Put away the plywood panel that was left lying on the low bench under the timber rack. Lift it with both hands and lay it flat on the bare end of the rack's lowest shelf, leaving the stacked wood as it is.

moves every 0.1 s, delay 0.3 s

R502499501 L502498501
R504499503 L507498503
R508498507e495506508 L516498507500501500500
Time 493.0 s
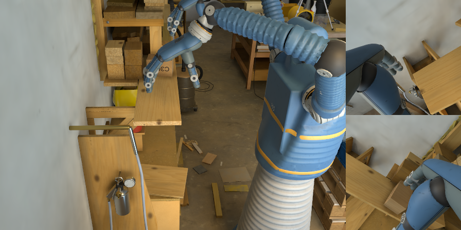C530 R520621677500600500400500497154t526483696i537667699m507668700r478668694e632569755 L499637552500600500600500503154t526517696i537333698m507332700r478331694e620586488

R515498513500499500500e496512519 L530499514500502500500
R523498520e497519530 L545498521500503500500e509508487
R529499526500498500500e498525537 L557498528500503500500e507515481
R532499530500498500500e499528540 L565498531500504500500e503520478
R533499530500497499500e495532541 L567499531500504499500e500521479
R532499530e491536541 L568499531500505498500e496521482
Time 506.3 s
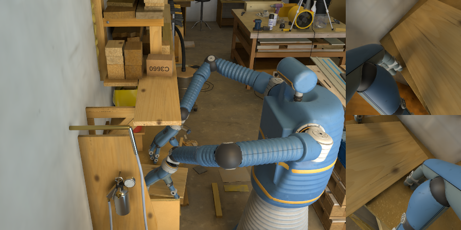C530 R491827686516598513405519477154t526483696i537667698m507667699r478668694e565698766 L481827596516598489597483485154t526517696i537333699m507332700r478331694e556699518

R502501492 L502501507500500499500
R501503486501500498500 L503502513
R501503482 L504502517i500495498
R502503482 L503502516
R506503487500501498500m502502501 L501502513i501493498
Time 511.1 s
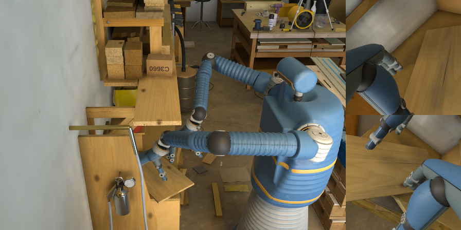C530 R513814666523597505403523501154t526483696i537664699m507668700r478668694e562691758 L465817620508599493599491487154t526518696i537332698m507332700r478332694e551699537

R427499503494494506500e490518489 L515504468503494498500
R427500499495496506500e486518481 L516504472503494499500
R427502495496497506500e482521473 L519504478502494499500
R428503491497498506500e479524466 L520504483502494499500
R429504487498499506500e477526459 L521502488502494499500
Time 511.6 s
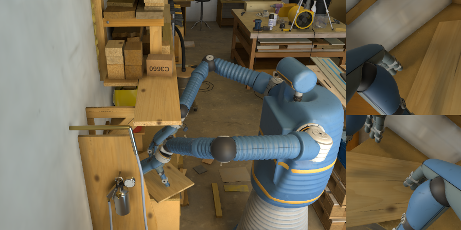C530 R483814668520598499403519488154t526483696i537664699m507668700r478668694e560696757 L469819607509600499599491496154t526518696i537332698m507332700r478332694e554698524

R430505485499499506500e476528453 L521501492502494499500
R432506483499500507500e477532451 L520499495502495498500
R436508482 L519499497502495498500
R444510484 L517499498502496498500
R453512487 L516499499501496498500
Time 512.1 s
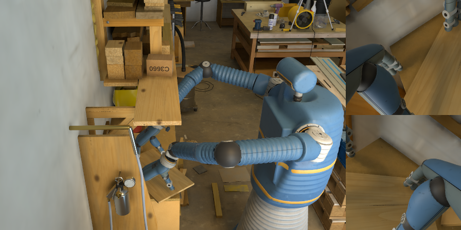C530 R456816664517598497403517484154t526483696i537664699m507668700r478668694e552704743 L476820602509600503600491504154t526518696i537332698m507332700r478332694e557697518

R464511490 L513499499501497499500
R474509493 L510499500
R485506496
L504499500
L503499500500500499500
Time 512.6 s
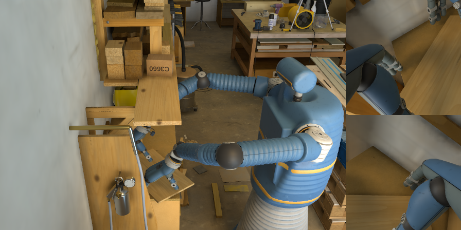C530 R439820659516599497402515485154t526483696i537664699m507668700r478668694e547713727 L481820602510599506599490508154t526518696i537332698m507332700r478332694e558697515

hold
hold
hold
hold
hold
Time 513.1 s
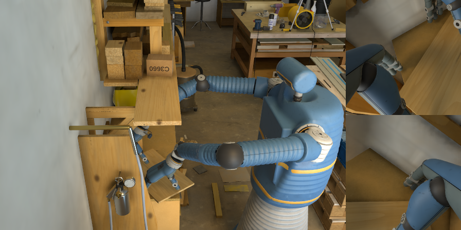C530 R436821659513599497402512485154t526483696i537664699m507668700r478668694e546714726 L482821602511599506599489509154t526518696i537332698m507332700r478332694e558696515

L501499500
L501499501
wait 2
R503502499 L502503500e497512502
R504507499 L504508499e497513502
R505514499 L505515499e496517503
R506519499 L505519499
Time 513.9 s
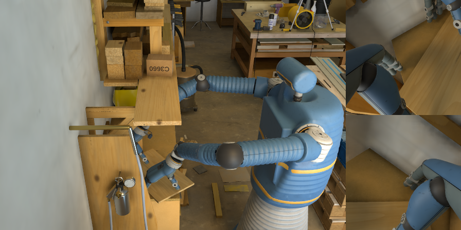C530 R436822659512599497402512485154t526483696i537664699m507668700r478668694e546714726 L482821602511599506599489509154t526518696i537332698m507332700r478332694e558697515

R506519500 L505519499
R506516500e499520492 L504517500
R507511501 L506511500
R511508503 L507506501
R516508508 L508502503
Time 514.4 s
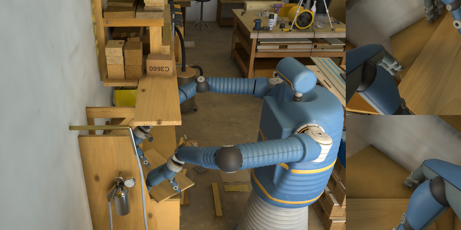C530 R437828658512599497402511485154t526483696i537664699m507667700r478668694e546717725 L483827602511599506599489509154t526518696i537332698m507332700r478332694e557701516

R520507515 L507500506500501500500
R524506523 L506499509500502500500
R528505530m499494502e508503527 L505499512
R532505535m499493502 L503499513500503500500
R535504537m499492502 L502499513500504500500
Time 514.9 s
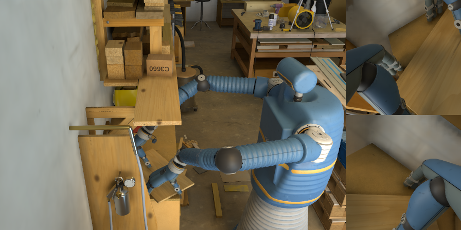C530 R440829660508600497401508485154t526483696i537664699m508673698r478668694e548715732 L485829603510599506599489508154t526518696i537332698m507332700r478332694e557702516

R538504538m499492501r499496501 L501499514i501501500
R539504537r499495502 L500500516501506499500m504500500
R541504537r499494502e515498533 L500500519501507499500m505500500
R541504536r499494502e516501533 L501501521502508499500
R542504535m499497501r499494502 L501501524502509499500
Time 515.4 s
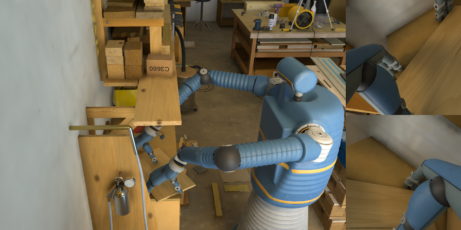C530 R452829672507600496402507484154t526482696i537664699m507667699r478672693e553710747 L485829605510599504599490508154t526518696i537333698m501332699r478332694e556702519

R542504535 L502501526503510499500m510499501
R543504533m499498501r500495501 L502501529504512499500m512498501
R543504532 L503500532504513499500i500501500m514498501
R543504531 L504500535505515498500m517497500e497510506
R541504529m500498500e519501526 L505500538505517498500m519497500e497510506
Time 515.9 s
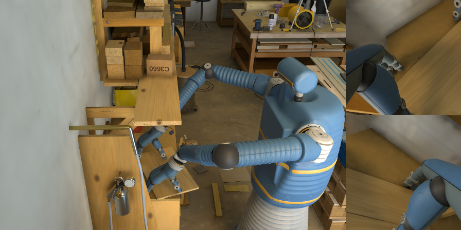C530 R465829683508600497401507484154t526482696i537664699m507667700r478668694e562708762 L485830607509600502599490509154t526518696i537333698m496334699r475333694e554702523

R537504527r500498501 L505499540i500503501m521496500e497511506
R533504523 L506499542507519498500i501506502m523497500
R527504519i500503499r500500501 L505499543508519497500i502509503m526497500r504499500
R521502516i500504499r500501500 L505497542i503512504m529498500r504499500
R513495511 L504490541i504514504m532498499r504499500
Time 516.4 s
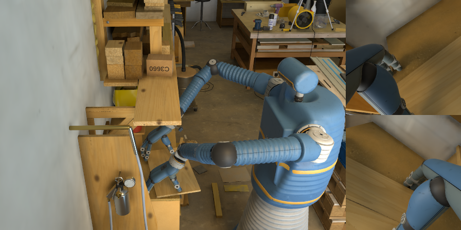C530 R480829692508600497401508485154t526482696i537665699m507668699r478666695e571707774 L485830609508600498599492511154t526518696i534332697m492333700r472333694e553703527

R507486508r500501499 L503481539510519497500i505516505m536499499r508498499
R499500500500500501500i500499500r500501499 L501499501500500500500t500499500i505519505m539501498r509500499e499505501
Rr500502499 Li505520505m540503498
Rm501500500 Li502514503m538506498r509501500
Rm500502500 Li499511502m515505499
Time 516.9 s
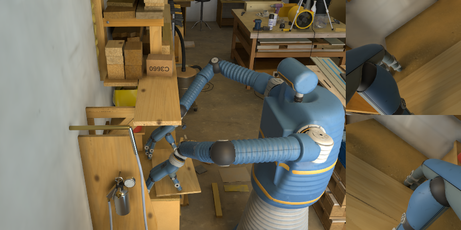C530 R483827695511599497402510485154t526482696i537668698m507666700r478667694e574706778 L485829611510599498599490513154t526517696i538340701m488330699r469332694e552702530

Li499506501m492500501
R500499490m499502500 L504503488i498504501m488499502
R499499489500499499500 L504503488i498502501m490499502
R499499492 Li498499500m491500501
R500499498 Li498494498
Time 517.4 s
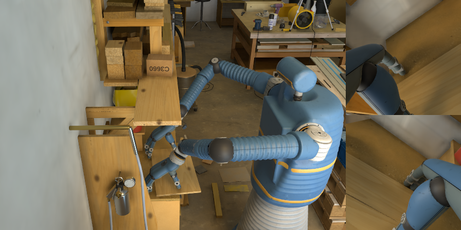C530 R483829696508600496401507485154t526482696i537667698m507667700r478669693e574707778 L485829613507600497599494511148t527516696i539352703m516334699r478333694e552703530

R502499502 L501502499i499491497
Rm501501500 Li499489497m498500500
R502499503 L502502499i500486496
Li500482495
Rm500499500 Li501480494
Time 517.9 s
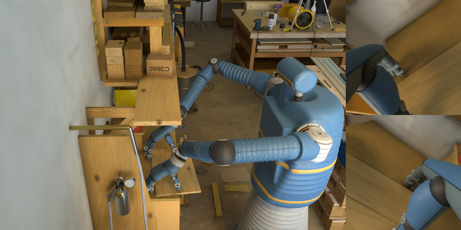C530 R482829694508600496402508484154t526482696i537667698m507669700r478669693e573707777 L485829611507600497599493510149t527517696i536351703m507333699r478333694e553702528

R502499500 Li501482494m499501500
Li501492497
Rm499499500 Li501498499
Lm499501501
Li500496499m500501501
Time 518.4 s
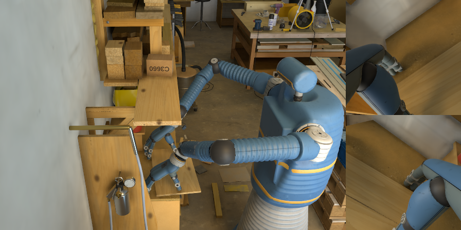C530 R482829694508600496402508484154t526483696i537667698m508669699r478669693e573707777 L485829611507600497599493510154t527517696i537335699m507333699r478333694e553702528

R501499499
Rm500499500 Lm500501501
hold
Rm500499500 Lm500501501
hold
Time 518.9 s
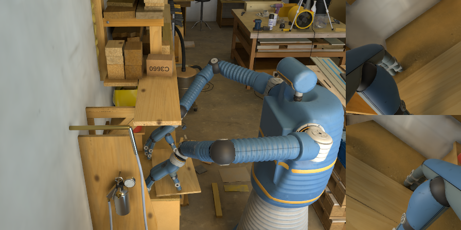C530 R482829694508600496401508485154t526482696i537667698m507668699r478669693e573707777 L485829611507600497599494510154t526516696i537335699m507334700r478333694e553702528

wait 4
Lm501501500
hold
Rm500499501
hold
Lm500501501
hold
hold
R505499500 L501498498
R508499500m500499500 L501494498
R513499500 L500488498
R514499500 L499483498
R513498499 L499480499m500500499
R509496499i500498501 L499480499m500499499
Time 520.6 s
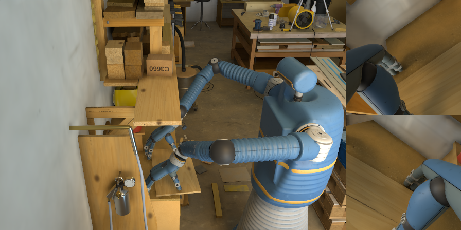C530 R483829695508600496401507485154t526482696i537667698m507668700r478669693e574707778 L485828611508600497599492510154t526516696i537335699m507334700r478333694e553702528

R504489499 L500483499
R501482499 L500487499
R499474499e500491499 L500490499
R498471499i500501500 L501493499
R499477499m500501500
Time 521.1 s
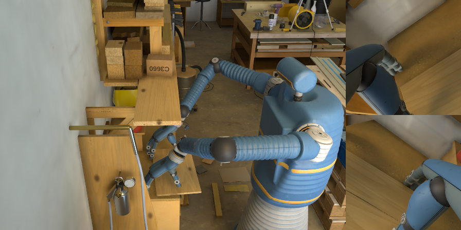C530 R486827695508600496401508485154t526482696i537666699m507667700r478669693e575706779 L484822611509600497599492510154t526516696i537335699m507334699r478333694e554698527

hold
L501498499
hold
hold
hold
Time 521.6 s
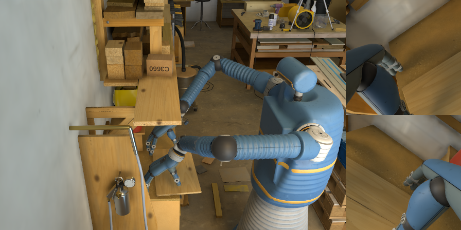C530 R485820695509600496401508485154t526482696i537666699m507668700r478669693e577702780 L484821611509600497599492510154t526516696i537335699m507334699r478333694e554697527

L501498499
L501498498
hold
hold
hold
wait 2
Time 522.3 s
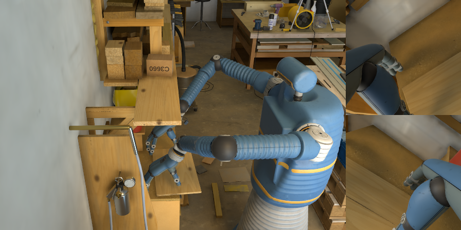C530 R485820695509600496402508485154t526482696i537665699m507668700r478669693e577702780 L484821610509600497599492510154t526516696i537335699m507334699r478333694e554696527

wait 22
R502498499t500501500i500499500m500499499r500499500 L502498499t500497501i501500500m500501500r500501500
R506494500496501499500t500509502i500491501m500491500r500490500 L505495496502497500500t500485501i500508500m500510500r500509500
R511489501490503498500t500513502i500490500m500488500r500488500 L509492493505493499500t500483501i500511500m500513500r500512500
R521484504482506495500t500516501i500491499m500487500r500488500 L516489487510486499500t500486500i500511499m500513500r500512500e507506476
R529481505474508493500t500511500i500491499m500488500r500487500 L522488483514481498500t500487500i500511499m500513500r500512500e511509465
R536481507469510492500t500510499i500488500m500488500r500487500 L528490479517477497500t500485500i500513500m500512500r500512500
R539482507466512492500t500511500i500488500m500488500r500488500 L531494476519476495500t500484500i500514500m500512500r500512500
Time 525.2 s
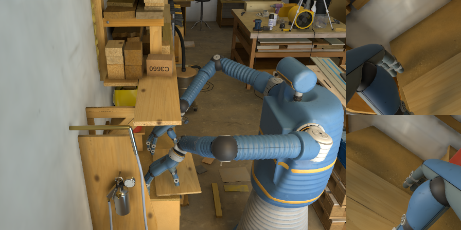C530 R487819695510599491401508486136t527494698i537654700m507657700r478658693e580703784 L485820610509600500599491514130t527501698i537346700m507345699r478343694e555696524

R540484508465514492500t500512500i500488500m500488500r500487500 L533498476520475494500t500488500i500514500m500512500r500512500
R540486508465516492500t500512500i500488500m500488500r500488500 L534503476520475494500t500497500i500512500m500512500r500512500
R539488507465517492500t500510500i500489500m500488500r500489500 L536508477520474494500t500498500i500506500m500505500r500511500
R538489507466518492500t500502500i500495500m500495500r500495500 L537512479520474493500t500498500i500503500m500505500r500505500
R538490504467520492500t500503500i500497500m500496500r500497500 L538516480520473493500t500502500i500500501m499500500r500503500
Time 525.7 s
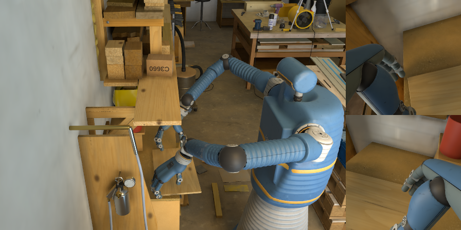C530 R502811695514585449401514496095t527514698i537634700m507636700r478635693e602710800 L496817603508596527589481541087t527480698i537369699m507366699r478365694e562699505

R537489502468521492500t500503500i500499500 L539519483521473493500t500495500i500505500m500503500e525534461
R538489498469521491500e532514510 L539521486521473493500t500498500i500501500e526537462
R540488494469520490500t500504500i500497500m500498500e541514511 L539522490521473493500t500492500i500504500m500503500e526539464
R541487491469520488500t499500500i500499500m500499500e535511509 L539522494521473493500t500501500i500498500m500501500
R542486488470520486500t499500500i500501500e532510508 L539523497521472493500
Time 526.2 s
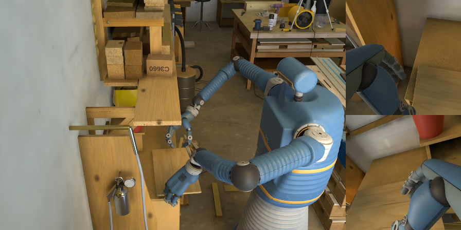C530 R513806695505558419403523511082t527521698i537628700m507628700r478629693e623717809 L508821598502586551571463560081t527478698i537374700m507370699r478371694e572710489

R543487487470520484500e528506506 L538521503522472493500i500498500
R542488487472519482500i500501500 L538518507522472493500
R541491488473519480500 L536515512522473493500
R539493490475518478500 L535512516521473494500
R538499493477518476500 L534510520521473494500
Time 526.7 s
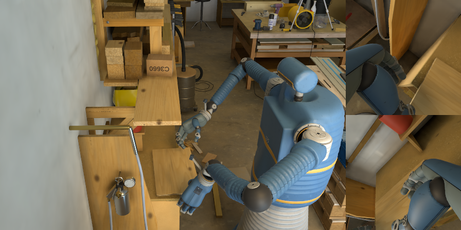C530 R527801693486523404413544523080t526522698i537628700m507627700r478629693e637720812 L521828598486570570544441568080t527478698i537372700m507372699r478371694e581724478

R535504497479518475500 L533508524521473494500e512545500
R533511500481517473500 L532506526521472494500e511549504
R531517504483517472500 L531505528521472494500e511552507
R528524509484517471500 L530505529522473494500
R525529513486517470500 L528505530522473495500
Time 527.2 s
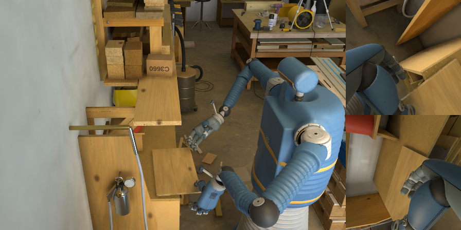C530 R539799691464500407437573525080t526522698i537628700m507627700r478629693e647721813 L532832605464551578515421559080t527478698i537372700m507372699r478371694e587740476

R521534517487517470500 L527506530522473495500
R516539520488517469500 L527506531522472495500
R508545521489517469500 L527506531521472494500
R501549521490517469500 L526505530521473494500
R493549516491516472500 L523504528520475495500
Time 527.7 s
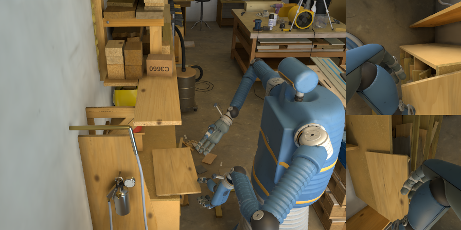C530 R548811697441501419479596517080t526522698i537628700m507627700r478629693e653721814 L542833617437533570489407534080t527478698i537372700m507372699r478371694e591760482

R488547512493514474500 L521504525518477496500e519552529
R486538506495511480500 L517502520514482497500e517543525
R487530503498508484500 L514501515510487498500
R491518501499505490500 L509500508506492498500
hold
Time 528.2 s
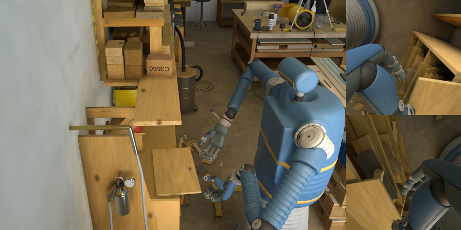C530 R545830704429516432517598505080t526522698i537628700m507627700r478629693e643722813 L549835626418523553476403504080t527478698i537372700m507372699r478371694e596781493

L502499501502499500500
hold
hold
hold
L501499499
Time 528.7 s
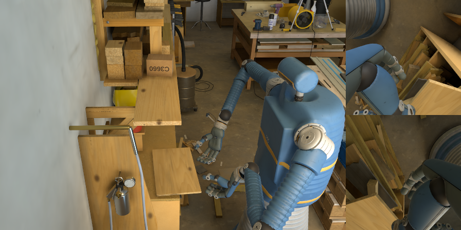C530 R543835705427521435526597502080t526522698i537628700m507627700r478629693e637722812 L551835628415521548474403497080t527478698i537372700m507372699r478371694e599786496

hold
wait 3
R492499498500500504500t500508500i500492500m500492500r500492500 L491500498500502503500t500491500i500508500m500508500r500508500
R482500498500501507500t500512500i500488500m500488500r500488500 L481501497500505507500t500488500i500512500m500512500r500512500
R470501496499501511500t500512500i500488500m500488500r500488500 L468502495500507510500t500488500i500512500m500512500r500512500
R463502496499501512500t500509500i500495500m500495500r500495500 L460502493500509513500t500491500i500505500m500505500r500505500
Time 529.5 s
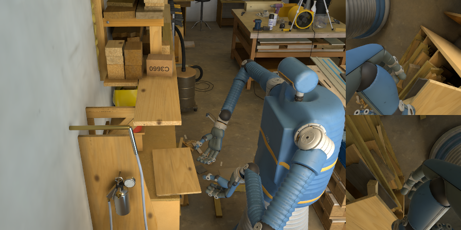C530 R543835705427521435525597503077t526523698i537626700m507626700r478627694e637723812 L551835629415521549475403497077t527477698i537374700m507374699r478373694e599786496

R459502495499500513500t500502500i500495500m500496500r500495500 L456501493500509514500t500498500i500505500m500505500r500505500
R457502495499500514500t500503500 L454501492499508514500t500498500e499487488
R460501495499500513500i500498500 L458501493499506513500i500502500m500501500
R467501496499500510500t501510498i500495499m500497499 L464500494499504510500t500489498i500506499m500502499
R477500497499501507500t500501500i500499500m500499500 L475499495499502507500t500498500i500502500m500501500
